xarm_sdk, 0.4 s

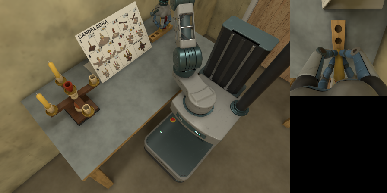R -257 -545 77, 0 0 -100, -71 -70 0, 16, tips 0 -16 157, 17 0 157, 0 19 157, -18 0 157. Base. Camera 595 137 938, -37 -36 -86, -71 71 1
arm.set_servo_cartesian([-256.6, -544.5, 76.5, 179.9, -0.1, -45.4])
arm.set_gripper_position(84)
arm.move_thumb(0.0, -16.3, 157.1)
arm.move_index(17.0, 0.0, 157.1)
arm.move_middle(0.0, 18.5, 157.3)
arm.move_ring(-18.1, 0.0, 157.2)
base.move(0.0, 0.0, 0.0)

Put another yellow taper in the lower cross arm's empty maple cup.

arm.set_servo_cartesian([-211.6, -531.6, 121.9, 179.9, -0.2, -38.7])
arm.set_gripper_position(5)
arm.move_thumb(0.0, -7.7, 153.5)
arm.move_index(6.1, 0.0, 151.3)
arm.move_middle(0.0, 5.7, 151.4)
arm.move_ring(-5.3, 0.0, 151.3)
